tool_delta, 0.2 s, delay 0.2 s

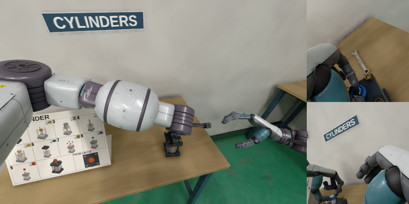R 347 457 369, -90 43 -8, -30 -48 82, 88, tips 21 4 153, 30 112 155, 6 112 154. L 95 522 409, 0 100 0, 10 0 -100, 12, tips 25 -34 134, 27 -78 136, 9 -55 79. Base. Camera 1507, 0 62 79, 100 0 0

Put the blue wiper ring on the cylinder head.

R500500500500500500501t500500500i500500500m500500500 L500500516500500500488t499495498i501508497m500500501 B500500500
